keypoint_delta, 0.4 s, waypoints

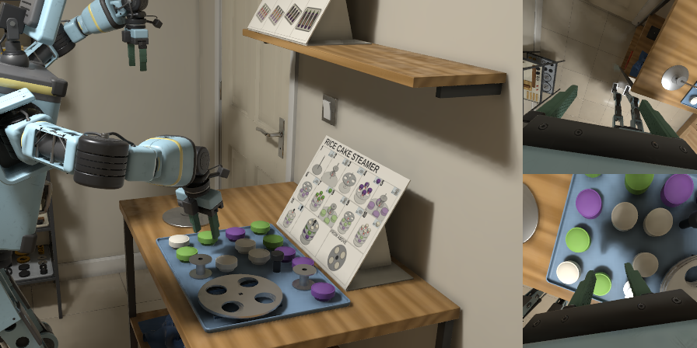R -125 639 1448, 15 97 21, 81 0 -58, 52. L -409 321 2088, 0 100 0, 48 0 -88, 110. Base. Camera 725, 1 32 95, 100 -2 0

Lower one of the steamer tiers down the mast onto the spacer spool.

R548503371494507477467507449 L500500500 B500500500
